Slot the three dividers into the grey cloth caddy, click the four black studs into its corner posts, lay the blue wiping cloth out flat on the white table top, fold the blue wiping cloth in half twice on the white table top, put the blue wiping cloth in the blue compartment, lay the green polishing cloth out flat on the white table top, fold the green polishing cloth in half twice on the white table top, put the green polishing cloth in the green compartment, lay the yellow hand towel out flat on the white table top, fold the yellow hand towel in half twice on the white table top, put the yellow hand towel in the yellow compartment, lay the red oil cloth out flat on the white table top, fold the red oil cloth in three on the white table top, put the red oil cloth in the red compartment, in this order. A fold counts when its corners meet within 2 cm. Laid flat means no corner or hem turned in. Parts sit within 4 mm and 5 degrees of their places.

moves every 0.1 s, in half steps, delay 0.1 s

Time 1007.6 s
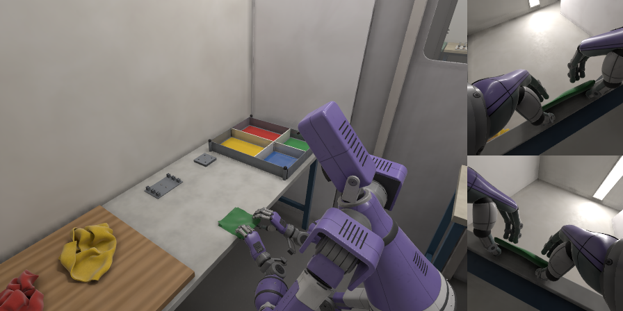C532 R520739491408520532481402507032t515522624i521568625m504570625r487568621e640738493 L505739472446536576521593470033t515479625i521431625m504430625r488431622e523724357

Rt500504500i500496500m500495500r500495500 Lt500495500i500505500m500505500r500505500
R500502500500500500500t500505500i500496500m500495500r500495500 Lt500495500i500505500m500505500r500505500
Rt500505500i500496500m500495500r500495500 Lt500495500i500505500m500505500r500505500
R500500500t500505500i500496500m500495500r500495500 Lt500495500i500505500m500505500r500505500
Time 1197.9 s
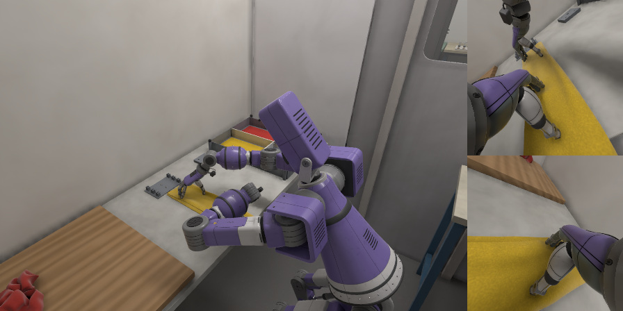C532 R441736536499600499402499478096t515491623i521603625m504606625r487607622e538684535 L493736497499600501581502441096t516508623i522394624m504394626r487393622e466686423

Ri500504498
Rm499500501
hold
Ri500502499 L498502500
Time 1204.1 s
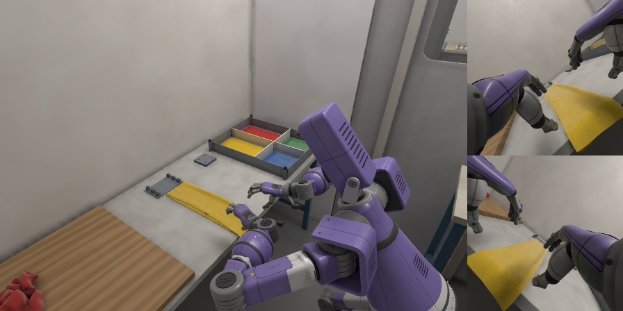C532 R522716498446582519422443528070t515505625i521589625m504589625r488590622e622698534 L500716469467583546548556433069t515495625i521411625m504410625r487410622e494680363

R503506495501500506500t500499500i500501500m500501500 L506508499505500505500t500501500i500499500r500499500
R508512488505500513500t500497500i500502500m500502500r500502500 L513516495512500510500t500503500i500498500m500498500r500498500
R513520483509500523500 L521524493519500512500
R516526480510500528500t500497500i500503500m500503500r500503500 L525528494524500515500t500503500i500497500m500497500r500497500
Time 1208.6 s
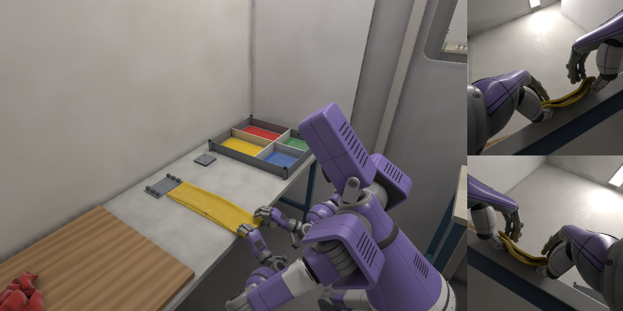C532 R522737491412537532465407512026t515528624i521568625m504569625r488566622e630722518 L506737472445536575521593471015t516466622i521438624m504434624r487437622e504710370

Rt500497500r500503500 Lm500498501
Rt499494501
hold
hold
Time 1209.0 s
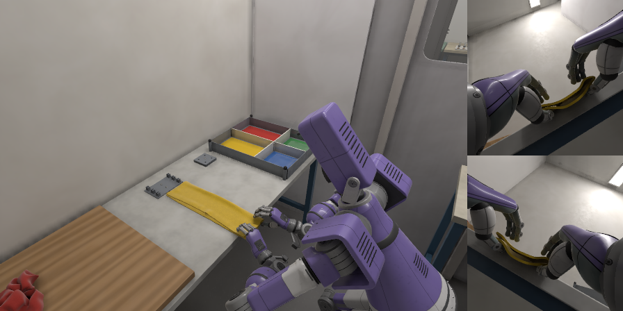C532 R522737491412537532465407512026t515527624i521567625m504568625r488568622e630722518 L506737472445536576521593471026t515474624i521433626m504433625r487432622e504710370

R502502500t500503500i500496500m500497500r500496500 L500504498t500497500i500505500m500504500r500504500
R504506499t500505500i500495500m500496500r500495500 L501508496t500496500i500506500m500505500r500505500
R504510499i500495500m500496500r500495500 L503508495i500506500m500505500r500506500
R504510499t500504500i500495500m500496500r500495500 L503508495t500496501i500506500m500505500r500506500
Rt500503500i500495500m500496500r500495500 Li500506500m500505500r500506500
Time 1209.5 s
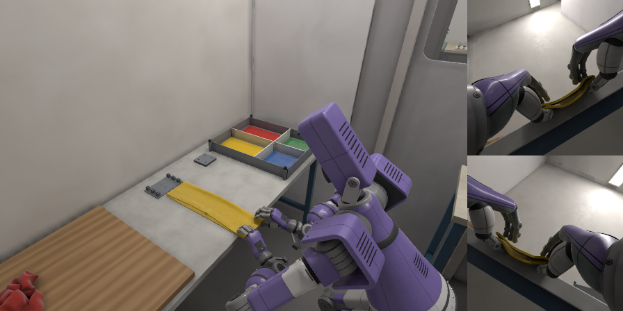C532 R522738491412537532466407512018t515530624i521563625m504564625r488563622e630722518 L507738472445536576521593471018t515470624i521438626m504437625r487437622e505710370

Rt500503500i500495500m500496500r500495500 Lt500496500i500506500m500505500r500506500
Rt500504500i500495500m500496500r500495500 Lt500494500i500506500m500505500r500506500
Rt500504500i500495500m500496500r500495500 Lt500494500i500507500m500506500r500506500
Rt500504500i500494500m500496500r500495500 Lt500494500i500507499m500506500r500506500
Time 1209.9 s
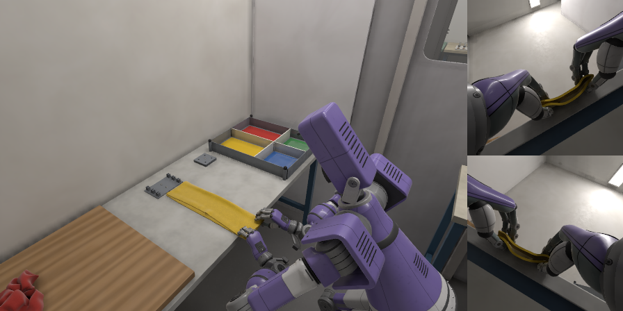C532 R523739491412537532466407512009t515534624i521557626m504559625r488557622e630722517 L507739471445536575521593471008t515467625i521444626m504443626r487444622e505711370

R500498500t500504500i500494499m500495500r500494500 L500498500t499492499i500508498m500507499r500506500
Rt500505500i500493499m500495500r500494500 Lt499495499m500508499r500505499
R500498500t500507499i500492498m500495500r500494500 L498498500t500493498i499505498m500504498
Rt500503499m500494500 L498500500t500485496i499509497m501506497
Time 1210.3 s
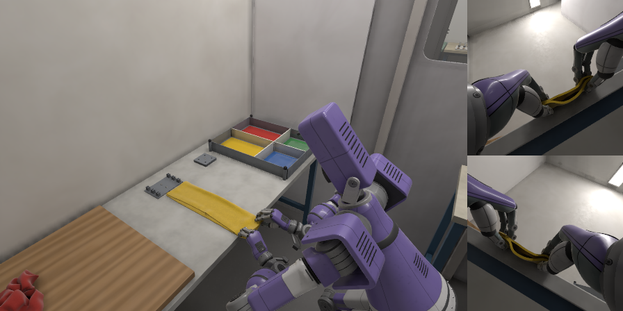C532 R523738491412537531466407512004t515535625i521554626m504555626r487550622e630722517 L507738471445536576521593471004t515466626i522447626m504446627r487451622e505711370

Ri499496499m500494500 Lt501478493i498512496m501507496
Rt499507498i499495498m500498498 Lt502474491i498514495m501508496
Rt500515496i499492497m500498497
Rt501522494i499489496m501496497
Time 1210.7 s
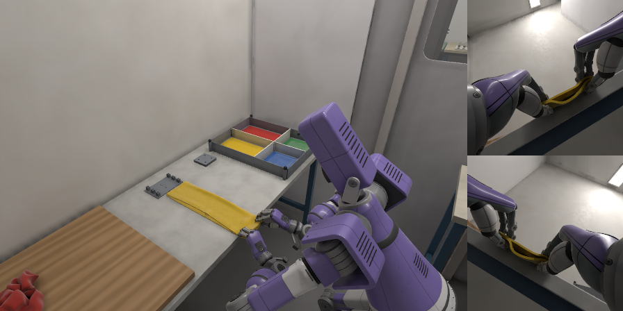C532 R523738491412537532466407512004t515533626i521552626m504551627r487547622e630722517 L507738471445536576521593471003t515465626i520448626m504446627r487452622e505710369

Rt502525492i498488495m501494497
hold
hold
Ri500485494
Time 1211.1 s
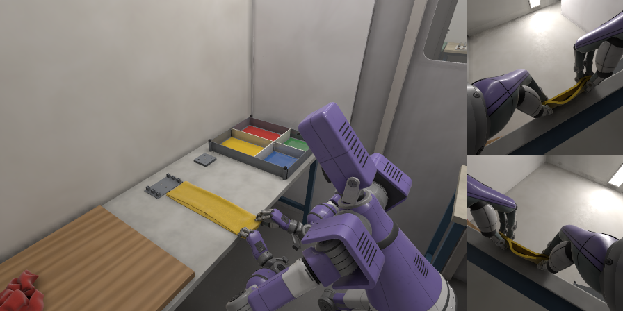C532 R523738490412537531466407512002t515536626i520553626m504552626r487547622e630722517 L507738471445536576521593471003t515465626i519449626m504447627r487452622e505710369

R500498500 L500500498
R500490502500500498500 L500492500498500498500
R498480502497500495500 L498482502495502495500
R497470503496500493500 L497466503492502493500
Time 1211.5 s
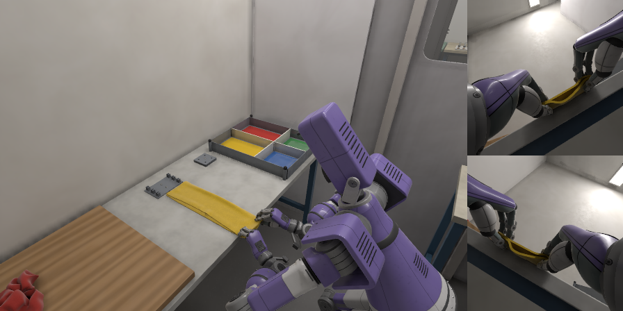C532 R523737491413538531464407513001t517536626i522553626m504552626r487547622e630722518 L507737471446538575522593470003t514465626i519449626m504447627r487452621e505710369

R495462503498500490500 L495456503490500494500
R495454503497500488500e497478521 L495452503490502494500e483466487
R495452503495498487500 L496450501488502492500
R495448505495498485500 L496446499488504490500
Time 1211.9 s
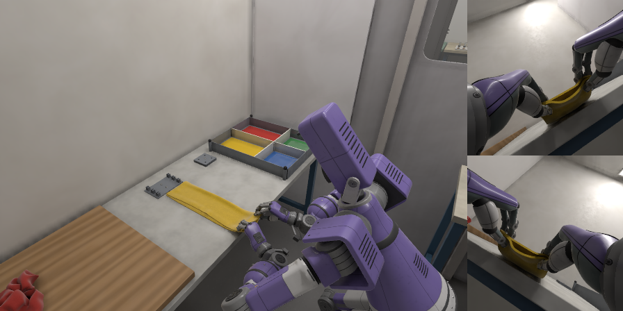C532 R522728491416545530457411515001t517536626i523553626m504552625r487547622e630719521 L506728472449546573526589463002t515465626i519449626m504447627r487452621e502704366

R495442505495498485500 L496440499488504490500
R495444503495498485500 L494442501486504491500e483450489
R495444503494498483500 L493446504486504491500
R493444504494498483500e473460526 L493448506486504491500
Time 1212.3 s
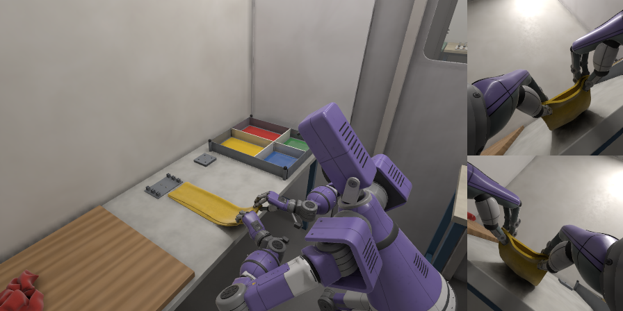C532 R521717492422556527447417518001t517536626i523552626m504552625r487547622e628713526 L505716472455557569531582453002t515465626i519449626m504447627r487452621e498695363

R493444504495498485500 L493446506486504491500
R493444506495498485500 L493444508486506491500
R495442505494498483500 L493444508486506491500e488444501
R493442506497498484500 L493444506486504493500
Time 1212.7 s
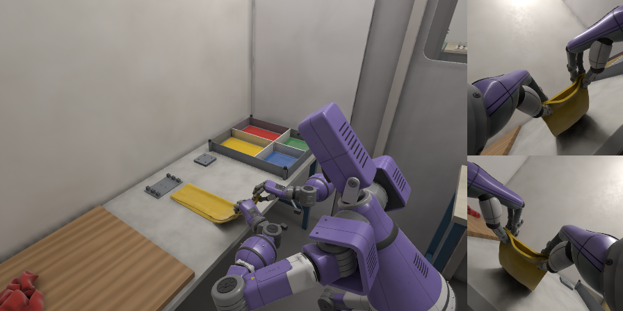C532 R519705493429567523437425521001t517536626i523552626m504551625r487547622e622704531 L504705473461567564535574443002t515465626i519449626m504447626r487452621e495684362

R493444506497496484500e471446519 L493444504486504493500
R495446505495496485500 L495444503486504493500
R499448506495498485500 L495444505488504492500
R497448507497498484500 L493446506488504492500
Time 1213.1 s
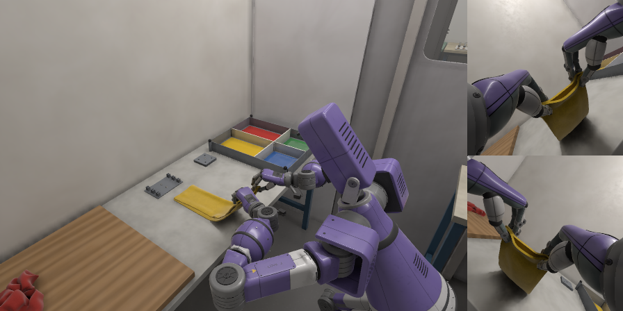C532 R518693494437575519428434521001t517536626i523552626m504551625r487547622e616693535 L503693474467575557537566435002t515465626i519449626m504448626r487452621e494672362

R495444507497496486500e480442511 L493446506486504493500e501444504
R495444507495496487500 L493444506486502493500
R493446508495498485500 L493444506486502493500
R493444508497498484500 L491442506486504493500
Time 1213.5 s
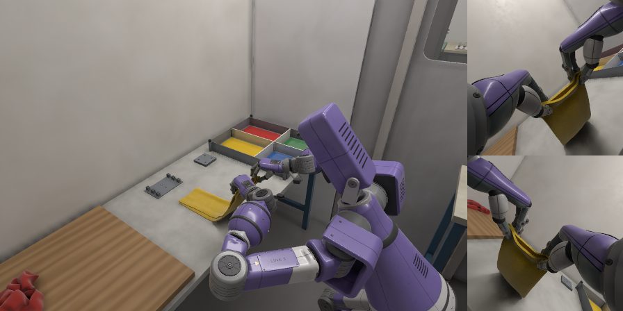C532 R518681495445582515421443521001t517536626i523552626m504551625r487547622e612682537 L502681476473582551538557428002t515465626i519449626m504448626r487452621e493661363

R493448508497498486500 L491444504488504492500e507452505
R495454507497498488500 L492454502488502494500
R497464507498498492500 L494470501491502496500
R497480505 L494486501
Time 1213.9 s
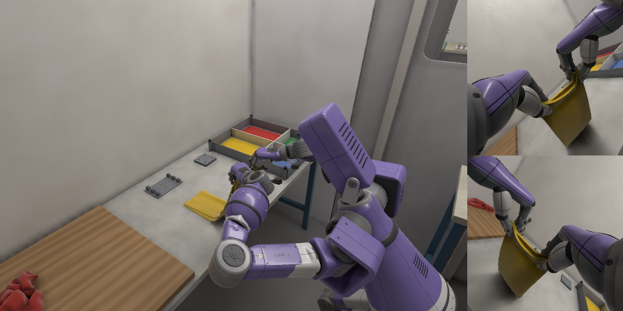C532 R517671496452587512415451521001t517536626i523552626m504551625r487547622e607673537 L501670476478587544538549422002t515465626i519449626m504448626r487452621e494652365

R499494504500500498500
L496500499
hold
hold
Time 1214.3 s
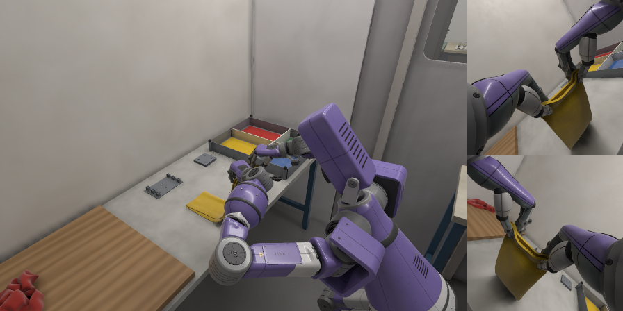C532 R517669496453588511415452521001t517536626i523552626m504551625r487547622e606671537 L501669477479588543538548421002t515466626i519449626m504448626r487452621e495650365

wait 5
B507500500
B521499500
B536498499
B545497499
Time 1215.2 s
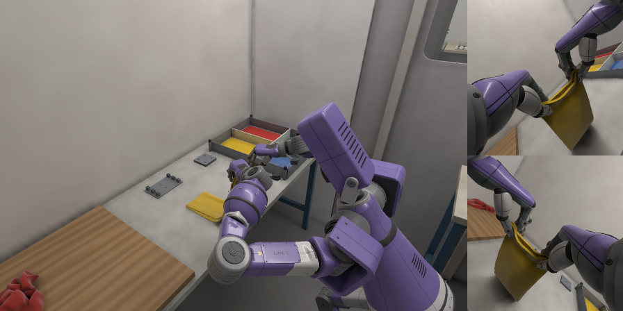C532 R515668497453588512415452520001t517536626i523552626m504551625r487547622e603671539 L499668478479587544538549421002t515466626i519449626m504448626r487452621e492650368

B546498499
B538498500
B521499500
hold
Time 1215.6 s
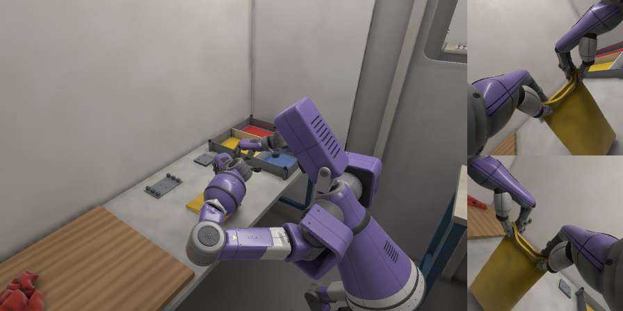C532 R499670511454588511415452521001t517536626i523552626m504551625r487547622e589671551 L483669492479588543538548421002t515465626i519449626m504448626r487452621e478650380

hold
hold
hold
hold
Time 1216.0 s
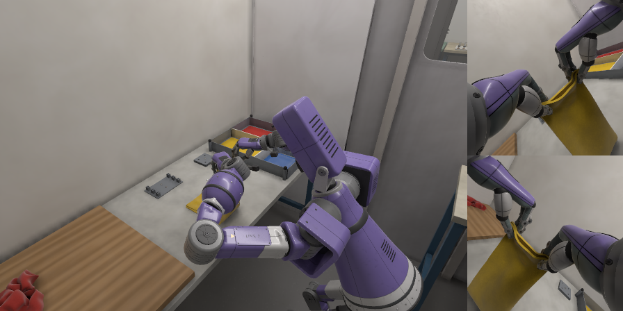C532 R499669511453588512415452521001t517536626i523552626m504551625r487547622e588671552 L483669491479588544538548421002t515465626i519449626m504448626r487452621e477650381

hold
hold
hold
hold
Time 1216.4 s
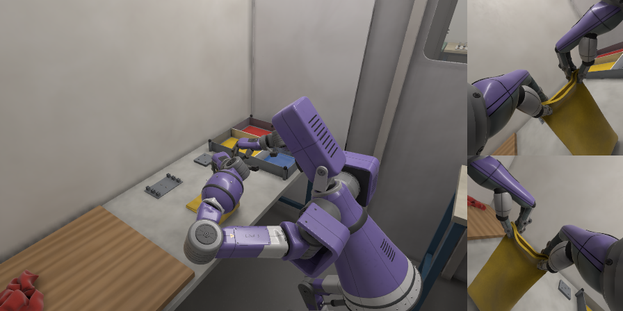C532 R499669511453588512415452521001t517536626i523552626m504551625r487547622e588671552 L483669492479588543538548421002t515465626i519449626m504448626r487452621e477650381

R500500500500500500500 L500500500500500500500
hold
hold
hold
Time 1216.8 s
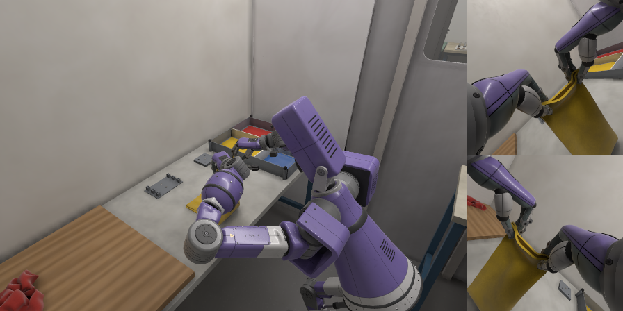C532 R499669511453588512415452521001t517536626i523552626m504551625r487547622e588671552 L483669492479588544538548421002t515466626i519449626m504448626r487452621e476650381

hold
hold
hold
hold
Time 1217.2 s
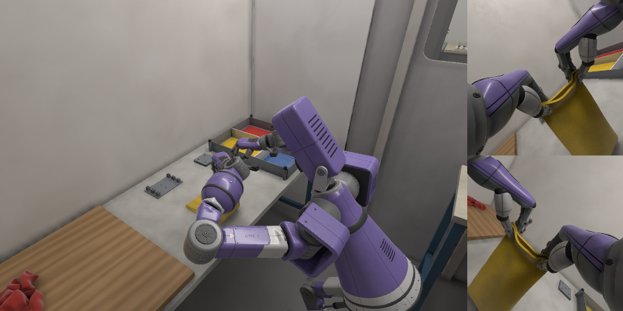C532 R499669511453588512415452521001t517536626i523552626m504551625r487547622e588671552 L483669492479588543538548421002t515466626i519449626m504448626r487452621e476650381

hold
hold
hold
R497510505500500498500 L494510501498500498500
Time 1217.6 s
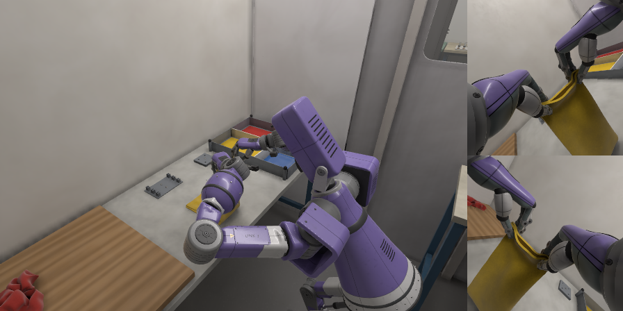C532 R499669511453588512415452521001t517536626i523552626m504551625r487547622e588671552 L483669492479588543538548421002t515466626i519449626m504448626r487452621e476650381

R492522508499500496500 L487522505496500499500
R484534512498500492500 L479536509493500497500
R479542515498500492500 L474544512491502496500
R477550517498500490500 L472550514491502496500
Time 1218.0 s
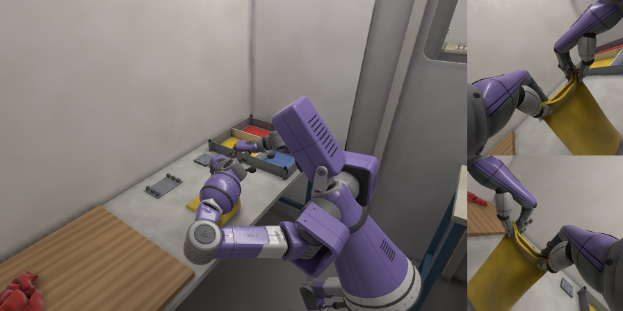C532 R496674512457590510413456521001t517536626i523552626m504551625r487547622e587673552 L480674493481589540538545419002t515466626i519449626m504448626r487452621e476652382

R477550517498500490500 L473552516491500496500
R474550520498500490500 L469550517489500496500e494510518
R472548523497498488500 L467548520489502496500
R473546525497498486500 L466546522489502496500
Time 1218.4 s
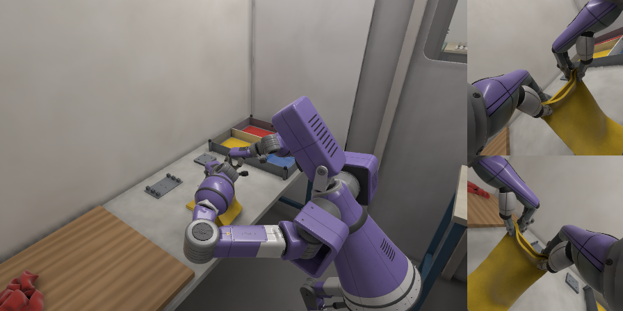C532 R491685516463593509410462522001t517536626i523552626m504551625r487547622e586677551 L475685497485593534539537416002t515466626i519449626m504448626r487452621e474655386

R473544526497500486500 L464546524487500495500
R470544529497500486500 L462544525487500495500
R468544532499498486500 L464544522487502495500
R468546530499498486500 L462546521487502495500e499504533
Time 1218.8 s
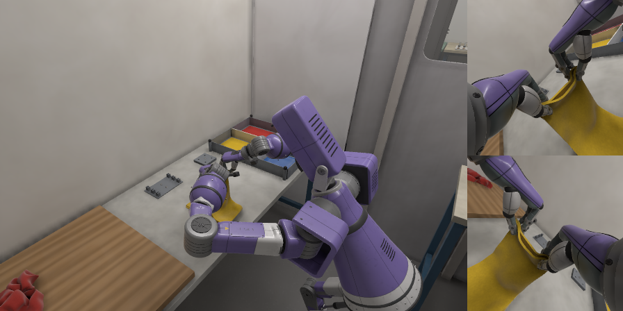C532 R485694521473596506406472521001t517536626i523553626m504550625r487547622e583680550 L468694503489596526539528412002t515466626i519449626m504448626r487452621e473657393

R467546528497500486500 L462546521487500497500
R469544527497500488500e480502492 L466542520487500497500
R475542524500500490500 L471540517489500496500
R478540521500500492500 L472540514491500498500
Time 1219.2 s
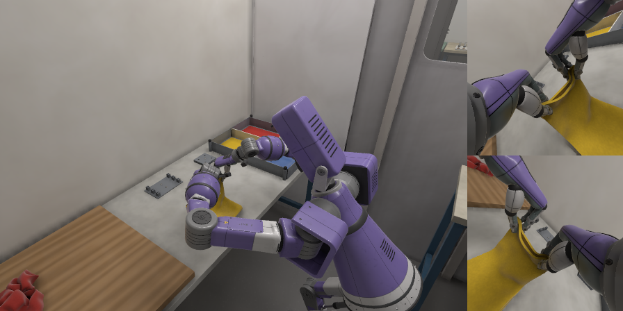C532 R478704526482598503404482521001t517536626i523553626m504550625r487547622e578681548 L462703507494598517539518410002t516466626i519449626m504448626r487452621e473658401

R480540519500500490500 L471542515491500498500
R478538521500500490500 L471540515491498498500
R478536521500502492500 L471538517491498498500
R480538519498502492500 L472538514489500498500
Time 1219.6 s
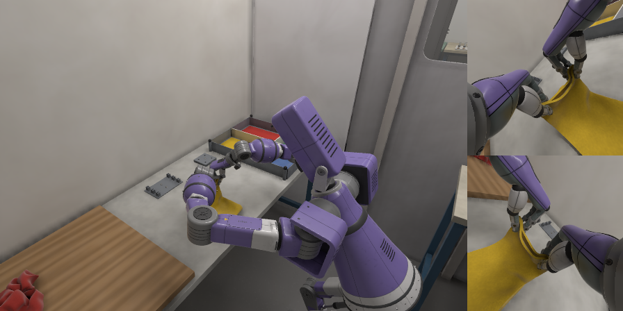C532 R473712529489599502403488521001t517536626i523553626m504550625r487547622e573683545 L457711511496599511539512409002t516466626i519449626m504448626r487452621e473661407

R480538519498500490500 L474538512489500498500e505508532
R483532516500500492500 L479532509491498498500
R489524513501500494500 L485524505
R496514509 L490514500
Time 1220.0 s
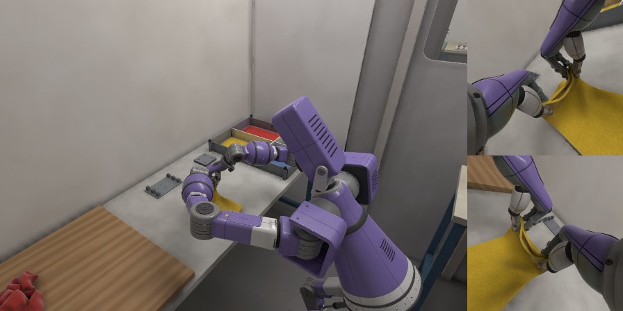C532 R469718532494600501402494521001t517536626i523553626m504550625r487547622e569684542 L453718514499600505540506408002t515466626i519449626m504448626r487452621e474664415

R499506506
L495504497498500500500
hold
hold
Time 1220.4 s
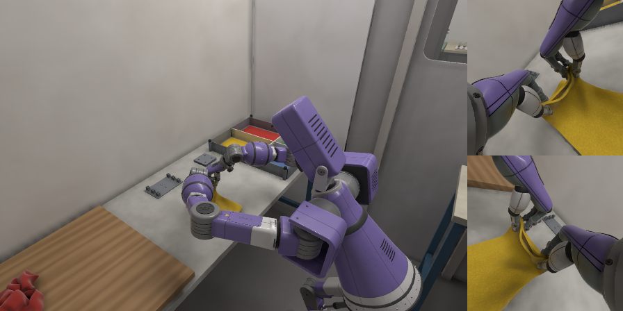C532 R468719532495600500402495521001t517536626i523553626m504550625r487547622e568684541 L452719514499600505539505408002t516466626i519449626m504448626r487452621e474664416

R499506506 L493506497
R494510510502500498500 L489512498496500501500
R490516512501500496500 L484518502
R489520515501500496500 L480522500496500499500
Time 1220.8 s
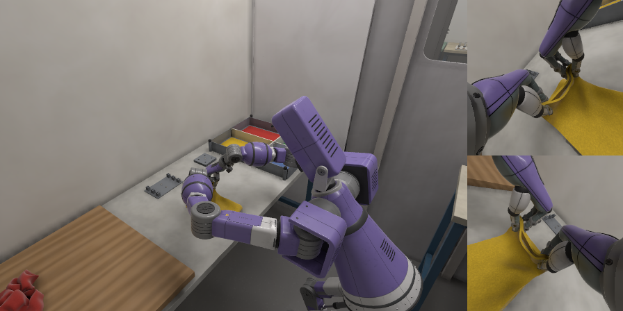C532 R467721533496600501402496521001t517536626i523553626m504550625r487547622e567684541 L452721515499600504539504408002t516466626i519449626m504448626r487452621e474665417

R487522515501500496500 L480524500494500499500
R487524513499502494500 L478526501
R489524515 L480526500496498499500
R491522514501500496500 L482524502496498499500
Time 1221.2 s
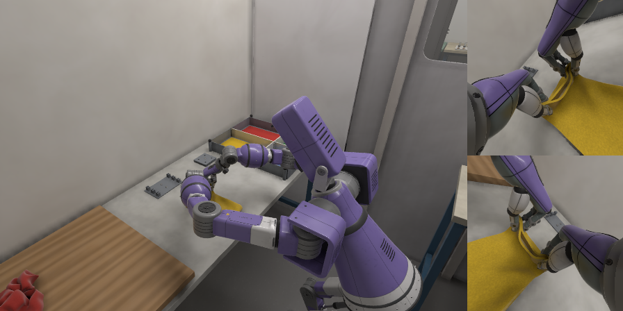C532 R464725535499600499402499521001t518536626i523553626m504550625r487547622e563685538 L448725516500600502539502408002t516466626i519449626m504448626r487452621e475668420

R493522516 L482522502496500501500
R493520514 L482522500
R495518515 L483522498
R494516518 L483520498
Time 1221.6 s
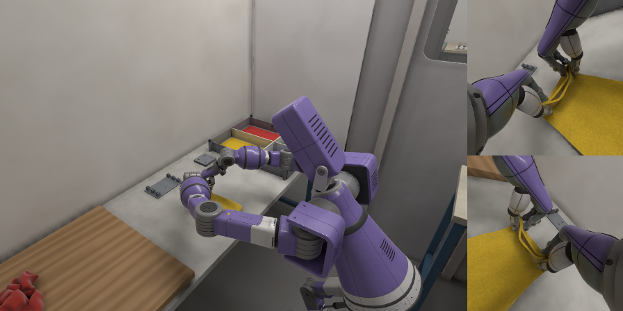C532 R462729536500600499402500521001t518536626i523553626m504551625r487547622e560686536 L446729518501600501539500408002t516466626i519449626m504448626r487452621e476671424

R495514515i497485494 L485516497
R499514513 L489514496
L491510496
hold
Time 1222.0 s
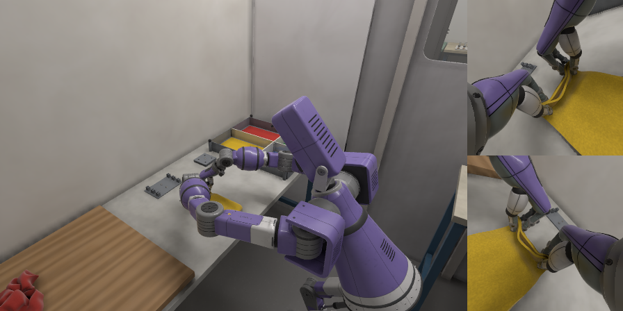C532 R460731538500600499402500521000t518537626i523554627m504551625r487547622e559686534 L444731519501600501539500408002t516466626i519449626m504448626r487452621e477673426

hold
hold
R501502506 L495504495
R501504504 L497504497
L497504497
